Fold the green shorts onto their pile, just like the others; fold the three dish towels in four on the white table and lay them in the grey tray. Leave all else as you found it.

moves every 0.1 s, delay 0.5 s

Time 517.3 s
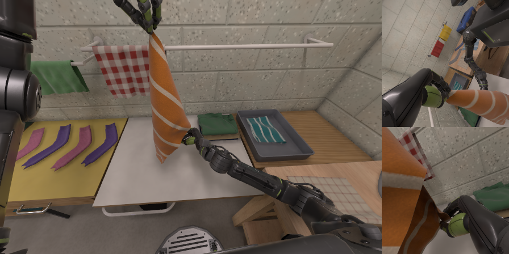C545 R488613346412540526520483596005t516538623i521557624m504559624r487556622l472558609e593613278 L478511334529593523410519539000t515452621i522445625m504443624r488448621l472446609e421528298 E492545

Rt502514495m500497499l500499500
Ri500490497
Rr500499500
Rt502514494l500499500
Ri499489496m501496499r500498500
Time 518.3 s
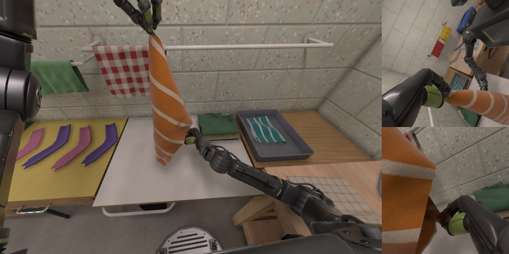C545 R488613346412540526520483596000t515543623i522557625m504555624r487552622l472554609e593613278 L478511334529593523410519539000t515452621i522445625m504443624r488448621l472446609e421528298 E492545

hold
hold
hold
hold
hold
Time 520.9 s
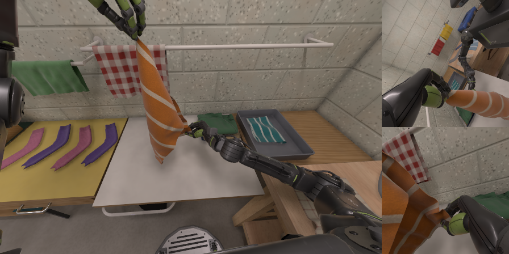C545 R498607349418552523516482597000t515543623i521557625m504554624r487551622l472553609e601602284 L469514333529594520408521534000t515452621i522445625m504443624r488448621l472446609e413530295 E492545

R515481500499499489500 L477514499496496499500
R514481499499499489500e506476507 L477515499495496500500
R514480497500500488500r500499500e505476507 L478515499495496500500
R513479495500500488500l500499500 L479516499496495500500
R513478494499499488500 L481517498497495500500
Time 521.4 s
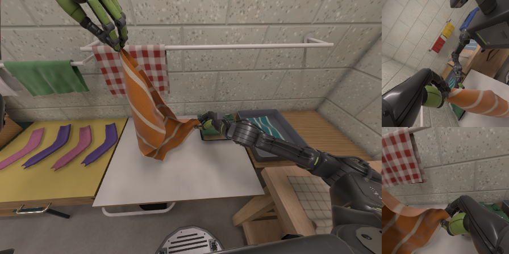C545 R509599352429567520511483598000t515543623i521556625m504554624r487551622l472553609e609587288 L457519333528595515407523528000t515452621i522445625m504443624r488448621l472446609e404533291 E492545

R511478493499499488500 L482517498497495500500
R510479493499499488500 L482518499497495499500
R508479492500499488500 L482519499497495499500
R506480492500499489500 L483520499497495500500
R503481492500499489500 L485520499497495500500e488511489
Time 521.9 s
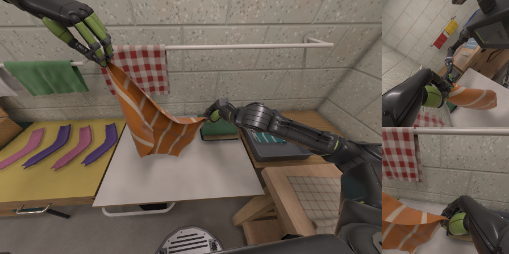C545 R517590351444581519507482598000t515543623i521557625m504554624r487550622l472553609e612575292 L446528333528596510405526518000t515452621i522445625m504443624r488448621l472446609e397540288 E492545

R502482492500499489500 L486520499497495500500
R500483490500499489500 L486520498497494500500
R499484489501499490500 L487520499498494500500
R498485488502498491500 L488520499498495500500
R499486487503497491500 L489520499498495501500
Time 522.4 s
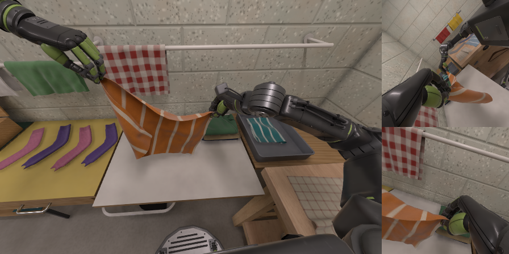C545 R522580347461590517502482598000t515543623i521556625m504554624r487550622l472552609e611566296 L437538333528596507404527508000t515452621i522445625m504443624r488448621l472446609e389548283 E492545

R499487487503496492500 L490519499498495501500
R499487486504496492500 L491519498498495500500
R499488486504497493500 L492518498499495500500
R499489486503497493500 L493517499499495500500
R499491487503497494500 L495516499499495500500
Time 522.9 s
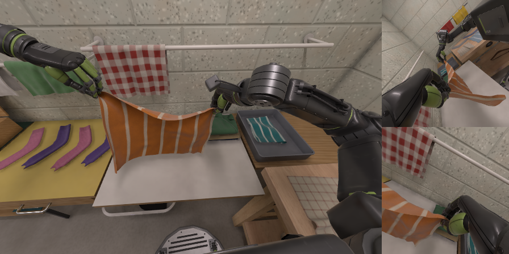C545 R523571342480596518495481598000t515543623i521556625m504554624r487550622l472552609e605559302 L429550333527596505404527496000t515452621i522445625m504443624r488448621l472446609e384555276 E492545

R499492489503497495500 L496514499499496500500
R500495493502498497500 L498508499
hold
L501499499
hold
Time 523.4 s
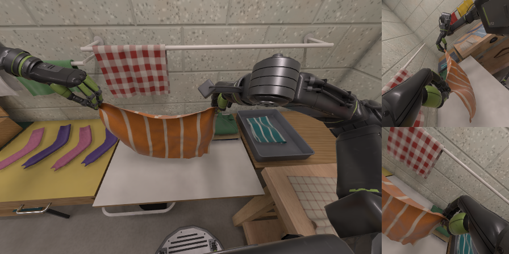C545 R523565336492597524486476596000t515543623i521556625m504554624r487550622l472552609e601553306 L424561333526596505405527486000t515452621i522445625m504443624r488448621l472446609e380561270 E492545

hold
hold
L502498499
R501499498
hold
